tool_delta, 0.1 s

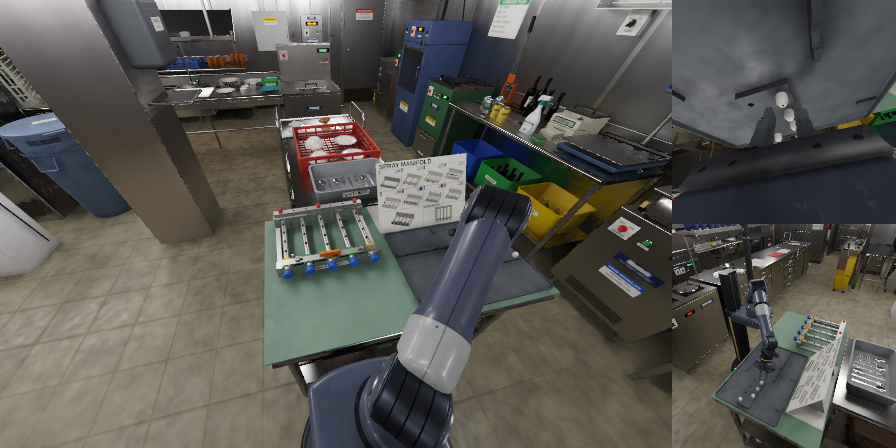R 560 671 573, 45 89 10, -21 0 98, 28. Base. Camera 722, 0 69 72, 100 0 0

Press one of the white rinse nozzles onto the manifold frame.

R505501511500500500500 B500500500
